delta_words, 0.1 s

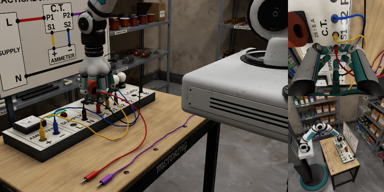R -161 373 944, 0 100 0, -4 0 -100, 33, tips 0 -25 147, 24 -8 147, 15 20 146, -15 20 146, -24 -8 147. Base. Camera 1267, 0 36 93, 100 1 0

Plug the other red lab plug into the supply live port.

R right 1 up 7 open 1t500500500i500500500m500500500r499501500l500500499
